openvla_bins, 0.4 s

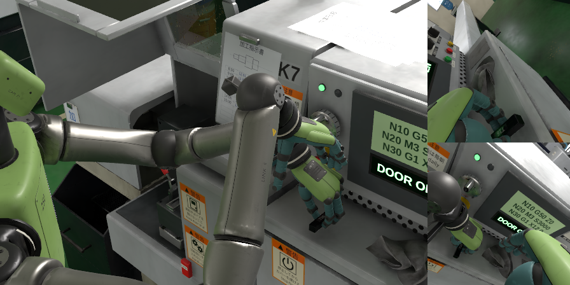R 159 51 1124, 6 84 54, 81 -35 46, 96, tips 15 -12 123, 21 106 124, 4 106 125, -13 107 122, -28 104 102. L 226 157 1321, 18 75 64, -73 -33 60, 11, tips 15 -35 124, 23 -60 125, 7 -60 125, -10 -42 56, -22 -42 51. Camera 1934, -6 -84 -54

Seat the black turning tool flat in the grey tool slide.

128 128 128 128 128 128 255 128 128 128 128 128 128 128 128 128 128 128 128 128 128 128 124 125 123 128 128 128 0 128 128 128 128 128 128 128 128 128 128 127 127 128 128 128
